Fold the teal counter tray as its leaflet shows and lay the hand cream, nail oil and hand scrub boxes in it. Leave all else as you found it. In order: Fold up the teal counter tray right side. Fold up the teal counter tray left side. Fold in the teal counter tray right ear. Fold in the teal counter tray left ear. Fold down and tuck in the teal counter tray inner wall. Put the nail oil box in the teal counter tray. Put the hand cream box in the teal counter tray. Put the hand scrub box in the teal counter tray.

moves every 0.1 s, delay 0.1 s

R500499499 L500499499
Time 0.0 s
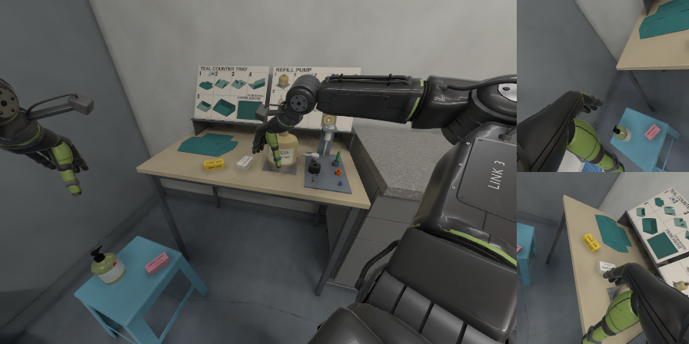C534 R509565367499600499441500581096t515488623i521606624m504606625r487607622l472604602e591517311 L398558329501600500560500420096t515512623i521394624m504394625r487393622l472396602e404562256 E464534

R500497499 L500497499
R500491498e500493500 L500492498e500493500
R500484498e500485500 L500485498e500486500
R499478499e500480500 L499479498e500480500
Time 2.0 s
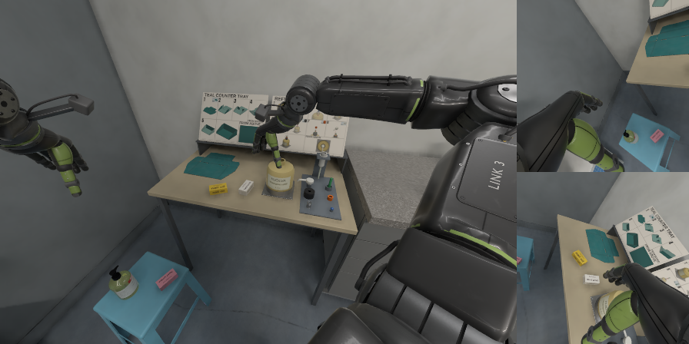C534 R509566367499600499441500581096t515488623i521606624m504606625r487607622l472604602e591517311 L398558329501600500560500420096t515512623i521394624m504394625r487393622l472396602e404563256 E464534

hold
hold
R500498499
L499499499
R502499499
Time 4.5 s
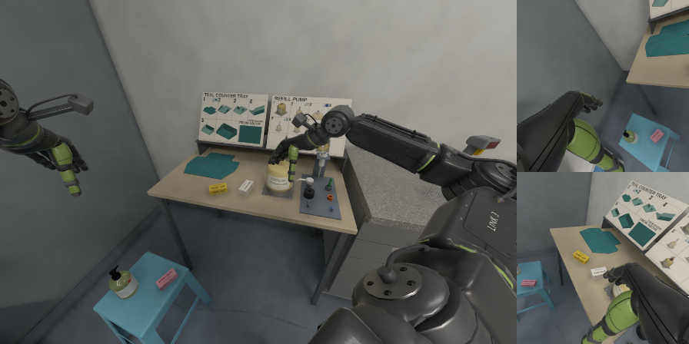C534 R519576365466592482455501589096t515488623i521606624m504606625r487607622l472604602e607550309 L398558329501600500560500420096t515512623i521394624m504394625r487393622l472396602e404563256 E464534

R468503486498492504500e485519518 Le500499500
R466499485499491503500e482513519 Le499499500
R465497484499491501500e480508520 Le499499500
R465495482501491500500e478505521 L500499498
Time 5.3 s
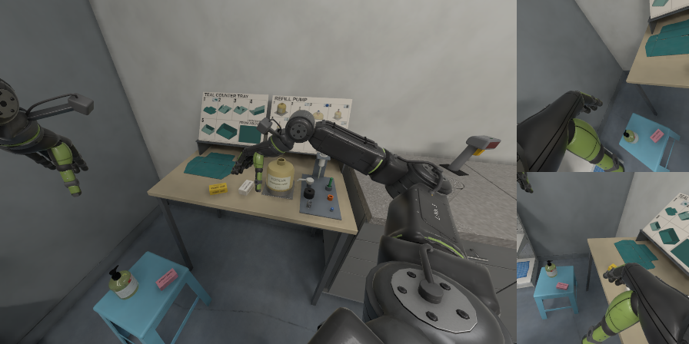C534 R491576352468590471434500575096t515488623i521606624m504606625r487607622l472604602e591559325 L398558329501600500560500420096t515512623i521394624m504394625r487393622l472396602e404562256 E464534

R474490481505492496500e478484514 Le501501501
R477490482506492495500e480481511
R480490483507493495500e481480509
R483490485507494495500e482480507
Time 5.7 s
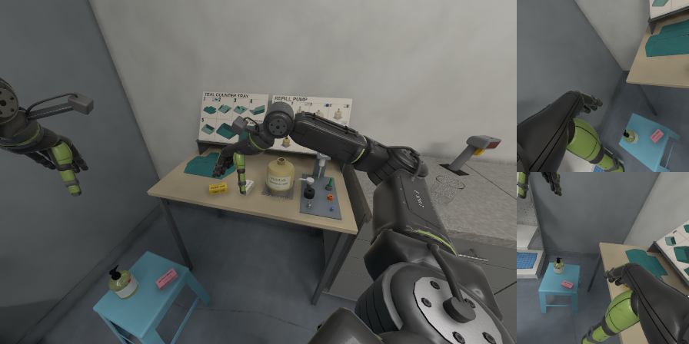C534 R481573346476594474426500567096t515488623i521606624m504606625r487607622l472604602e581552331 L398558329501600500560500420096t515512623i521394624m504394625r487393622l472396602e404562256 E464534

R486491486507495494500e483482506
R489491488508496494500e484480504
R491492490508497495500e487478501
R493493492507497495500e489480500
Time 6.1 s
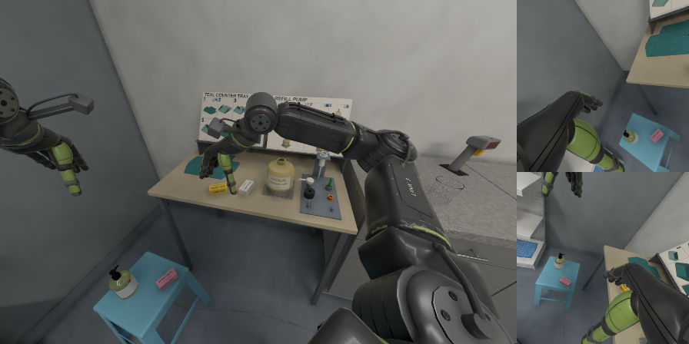C534 R475570340488598484420500559096t515488623i521606624m504606625r487607622l472604602e574543333 L398558329501600500560500420096t515512623i521394624m504394625r487393622l472396602e404562256 E464534

R495493493506498495500e490483500
R496494495506499496500e491484499
R497495496505499497500e493486498
R498495496504499497500e494489498
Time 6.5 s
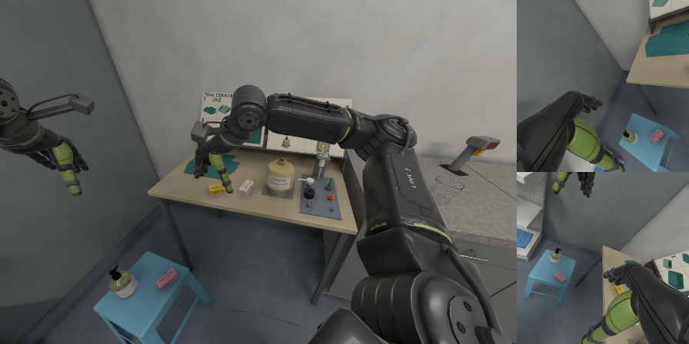C534 R473568338495600494418500557096t515488623i521606624m504606625r487607622l472604602e570535333 L398558329501600500560500420096t515512623i521394624m504394625r487393622l472396602e404562256 E464534

R499495497504499497500e495491499
R499497498e497494499
R499498498
hold
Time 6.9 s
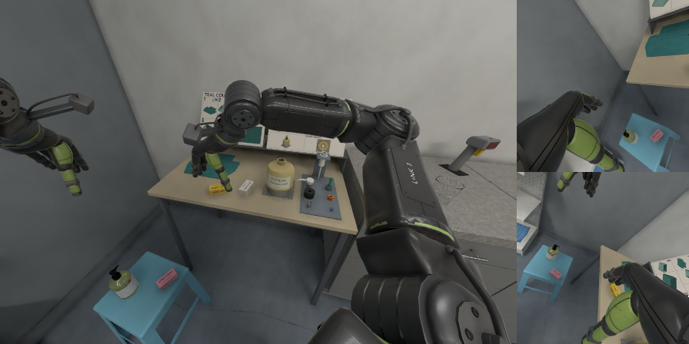C534 R472566338499600499417500556096t515488623i521606624m504606625r487607622l472604602e568531332 L398558329501600500560500420096t515512623i521394624m504394625r487393622l472396602e404562256 E464534

R500498498501500500500
hold
hold
hold
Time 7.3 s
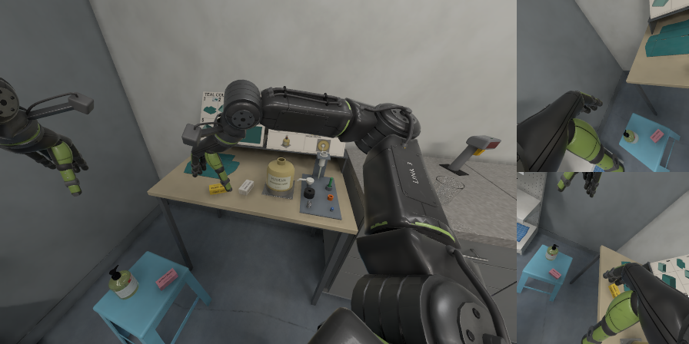C534 R472566337499600499417500556096t515488623i521606624m504606625r487607622l472604602e568530332 L398557329501600500560500420096t515512623i521394624m504394625r487393622l472396602e404562256 E464534

hold
R499498498
R499498497
hold
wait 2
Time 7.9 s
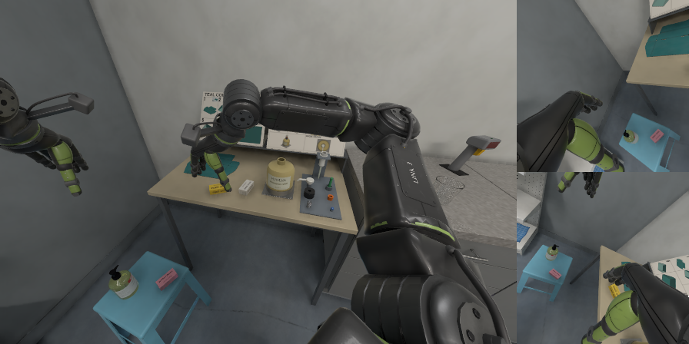C534 R472566337499600500417500556096t515488623i521606624m504606625r487607622l472604602e568530332 L398557329501600500560500420096t515512623i521394624m504394625r487393622l472396602e404562256 E464534

E508502
E531508
E564516
E596524
E617530
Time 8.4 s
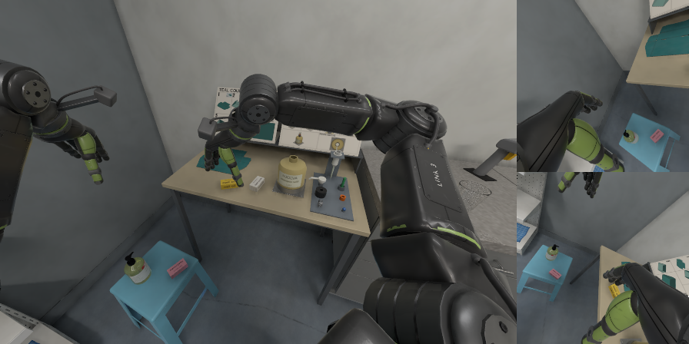C535 R485565340499600500424500565096t515488623i521606624m504606625r487607622l472604602e579529324 L410557340501600500551500414096t515512623i521394624m504394625r487393622l472396602e408561267 E470535

E622531
E609528
E581521
hold
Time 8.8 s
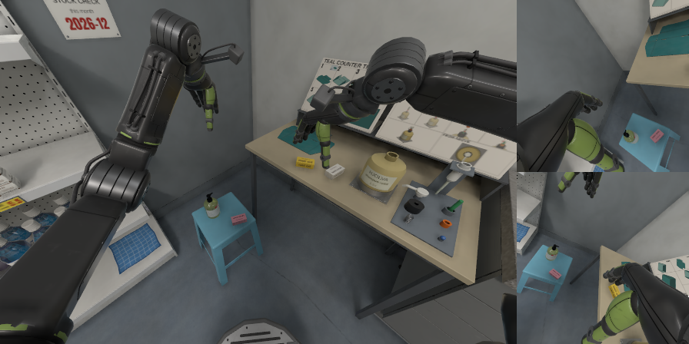C543 R542562336499600500464500593096t515488623i521606624m504606625r487607622l472604602e618526277 L477554372501600500503500400096t515512623i521394624m504394625r487393622l472396602e440558309 E499543

hold
hold
hold
hold
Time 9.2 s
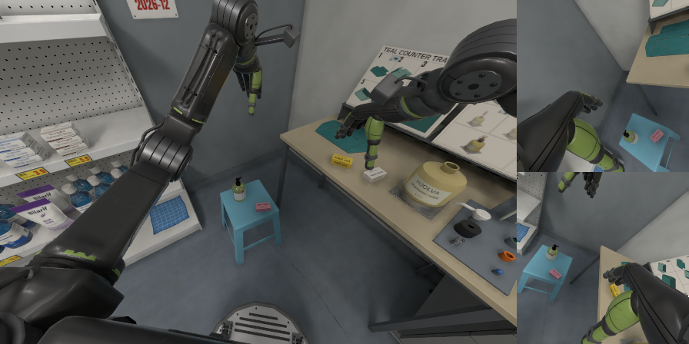C545 R559561329499600500480500598096t515488623i521606624m504606625r487607622l472604602e624525259 L500553375501600500487500401096t515512623i521394624m504394625r487393622l472396602e454557318 E508545

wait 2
B501500499
B505499497
B512497492
B519495487
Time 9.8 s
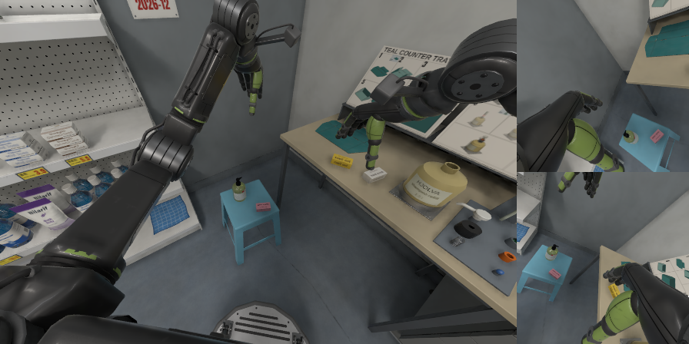C545 R559561329499600500480499598096t515488623i521606624m504606625r487607622l472604602e624525259 L501552375501600500487500401096t515512623i521394624m504394625r487393622l472396602e454557319 E508545

B526493482
B533492478
B539490475
B543489472
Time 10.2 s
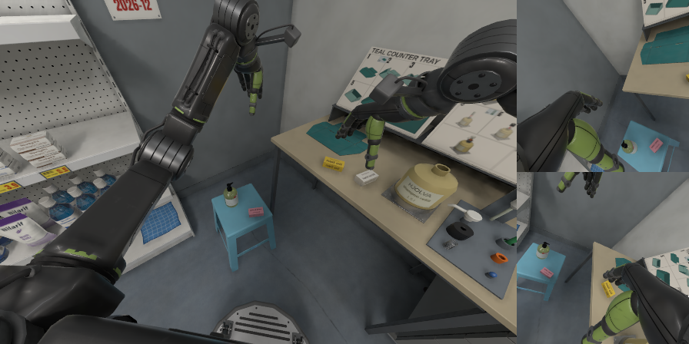C545 R559561330499600500480500598096t515488623i521606624m504606625r487607622l472604602e624526259 L501553375501600500487500401096t515512623i521394624m504394625r487393622l472396602e454557319 E508545

B547487468
B551486465
B554485464
B556485462
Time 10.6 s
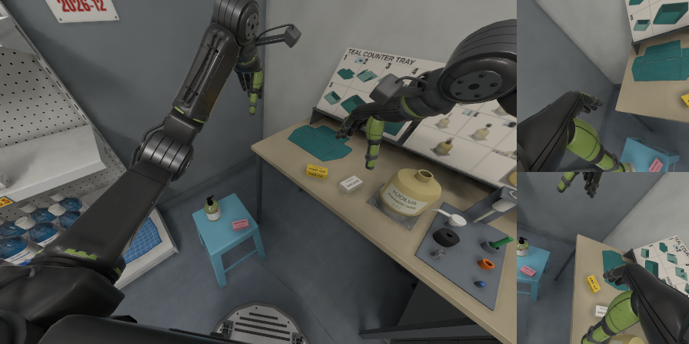C545 R559561329499600500480500598096t515488623i521606624m504606625r487607622l472604602e624526259 L501553375501600500487500401096t515512623i521394624m504394625r487393622l472396602e454557318 E508545

B557485461
B557485461
B556485462
B555485463
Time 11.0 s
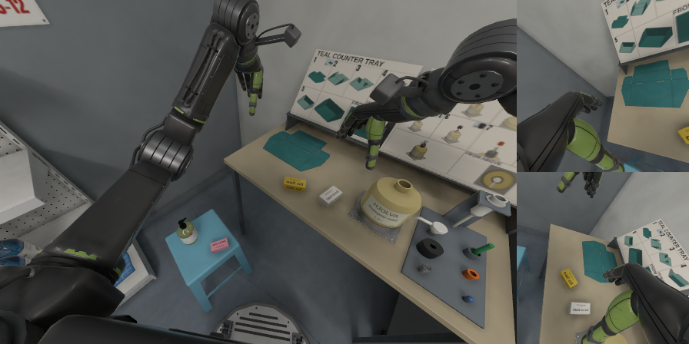C545 R559561329499600500480500598096t515488623i521606624m504606625r487607622l472604602e624525258 L501553375501600499487500401096t515512623i521394624m504394625r487393622l472396602e454557318 E508545

B553485465
B550486467
B545488469
B540490473
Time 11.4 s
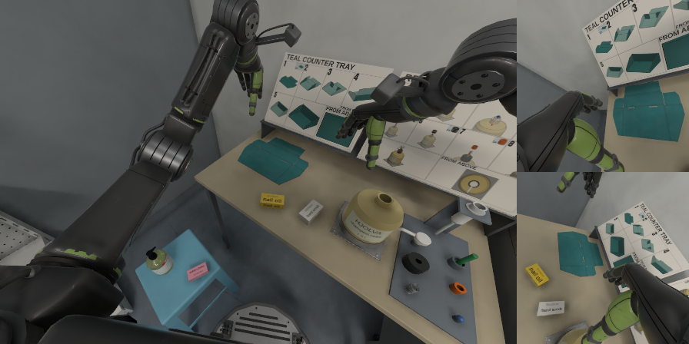C545 R559561329499600500480500598096t515488623i521606624m504606625r487607622l472604602e624525258 L501553374501600499487500401096t515512623i521394624m504394625r487393622l472396602e454557318 E508545

B535491477
B529493481
B522494484
B516496489
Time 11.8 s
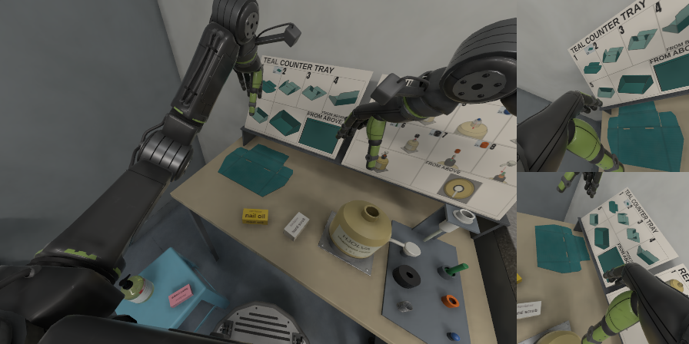C545 R559561328499600500480500598096t515488623i521606624m504606625r487607622l472604602e624525257 L500553374501600500487500401096t515512623i521394624m504394625r487393622l472396602e453557317 E508545

B509498494
hold
hold
hold
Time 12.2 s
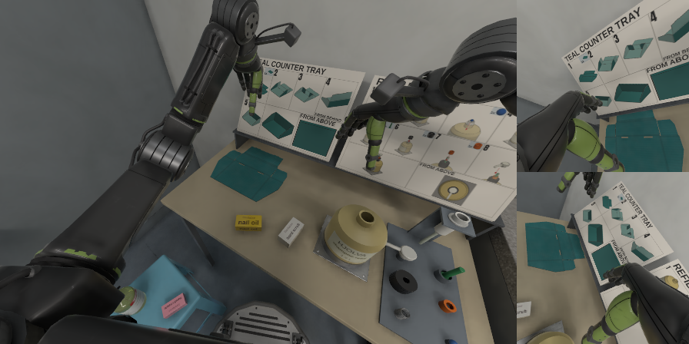C545 R559561328499600500480500598096t515488623i521606624m504606625r487607622l472604602e624525257 L500553374501600499487500401096t515512623i521394624m504394625r487393622l472396602e453557317 E508545

hold
hold
hold
hold
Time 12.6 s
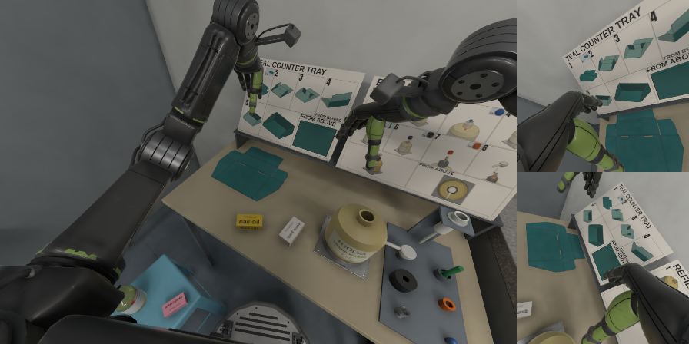C545 R559561329499600500480500598096t515488623i521606624m504606625r487607622l472604602e624525259 L501553375501600499487500401096t515512623i521394624m504394625r487393622l472396602e454557318 E508545

hold
hold
Li499500500m500505500r500501500
Li497500500m500529496r500518501l500505503
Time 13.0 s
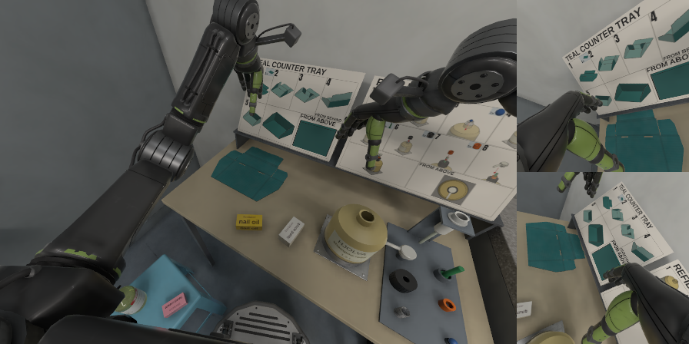C545 R559561329499600500480500598096t515488623i521606624m504606625r487607622l472604602e624525258 L501553375501600500487500401096t515512623i521394624m504394625r487393622l472396602e454557318 E508545

Li496500500m501553477r501547490l503533506
Li495500500m502551460r502562461l507560489
Lm502529456r502542450l507556459
Lm501510473r501516459l502527455
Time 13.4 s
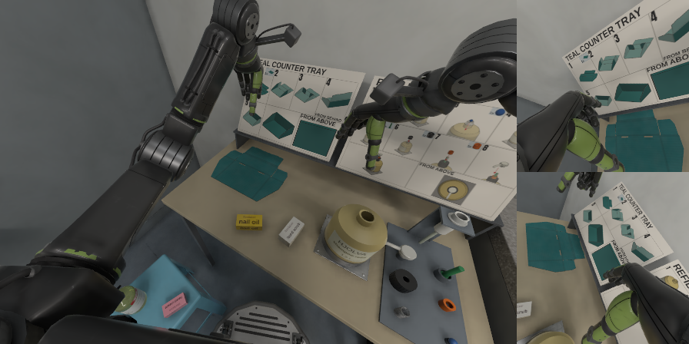C545 R559561329499600500480500598096t515488623i521606624m504606625r487607622l472604602e624525258 L501553375501600500487500401076t515512623i517395624m505447602r488444608l476433607e454557318 E508545

Ll501504474
Lm500501497l500499493
Lr501500498l501500498
Ll501500498
